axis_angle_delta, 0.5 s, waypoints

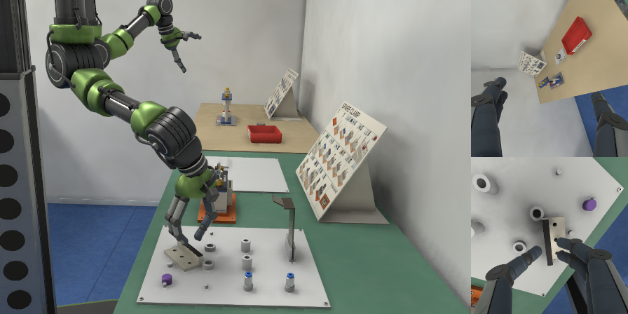R 306 -470 861, -11 -4 -99, -93 -35 12, 23, tips 0 -21 145, 12 20 146, -12 19 146. L 469 490 1189, 71 50 -50, -41 -28 -87, 126, tips 0 75 145, 12 -74 147, -12 -74 147. Base. Camera 160 -1295 1282, 27 92 -28, 96 -27 4

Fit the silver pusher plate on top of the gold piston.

right position: 0.0 0.2 -2.7; gripper: 2.3; thumb: 0.0 0.0 0.0; index: 0.0 0.0 0.0; middle: 0.0 0.0 0.0
left position: 0.0 0.0 0.0; rotation: 0.73 -0.68 -0.08 0.1
base: 0.0 0.0 0.0
